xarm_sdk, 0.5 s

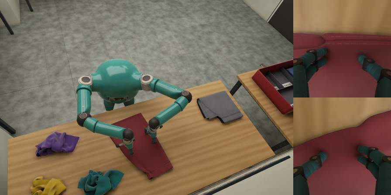R 555 66 826, 0 1 -100, -93 -36 0, 63, tips 0 -41 145, 12 40 147, -12 39 147. L 488 230 825, 0 0 -100, 93 37 0, 63, tips 0 41 145, 12 -39 147, -12 -40 147. Base. Camera 985 46 2130, -54 12 -83, 10 99 8
right.set_servo_cartesian([555.0, 65.5, 825.5, -179.8, 0.2, -68.7])
right.set_gripper_position(427)
right.move_thumb(0.0, -40.6, 145.3)
right.move_index(11.5, 40.3, 146.5)
right.move_middle(-11.5, 39.5, 146.6)
left.set_servo_cartesian([488.1, 230.4, 824.5, -179.9, 0.2, 111.6])
left.set_gripper_position(428)
left.move_thumb(0.0, 41.1, 145.4)
left.move_index(11.5, -39.3, 146.6)
left.move_middle(-11.5, -39.7, 146.6)
base.move(0.0, 0.0, 0.0)

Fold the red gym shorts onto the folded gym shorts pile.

right.set_servo_cartesian([554.9, 65.5, 815.4, -179.8, 0.2, -68.7])
right.set_gripper_position(432)
right.move_thumb(0.0, -40.9, 145.3)
right.move_index(11.5, 40.1, 146.9)
right.move_middle(-11.5, 39.8, 146.6)
left.set_servo_cartesian([488.0, 230.4, 816.3, -180.0, 0.2, 111.6])
left.set_gripper_position(432)
left.move_thumb(0.0, 41.4, 145.4)
left.move_index(11.5, -40.1, 146.7)
left.move_middle(-11.5, -40.4, 146.7)
base.move(0.0, 0.1, 0.0)
